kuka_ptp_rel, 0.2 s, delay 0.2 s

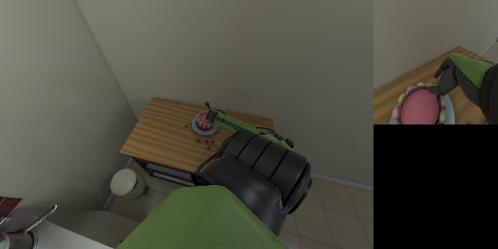R joints -14 48 91 -74 139, 372 -578 1010, 47 -20 -86, -42 -91 -2, 14, tips 15 27 125, 15 67 125, 7 43 74, -10 40 66. Torso joints 944. Base. Camera 102 -50 1689, 42 -39 -82, -68 -73 0

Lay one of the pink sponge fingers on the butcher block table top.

PTP_REL {A1 2.81, A2 -1.72, A3 -4.40, A4 2.20, A5 -2.43}
GRIP(5.2)
SET_index({index_x 0.0, index_y -1.6, index_z 0.1})
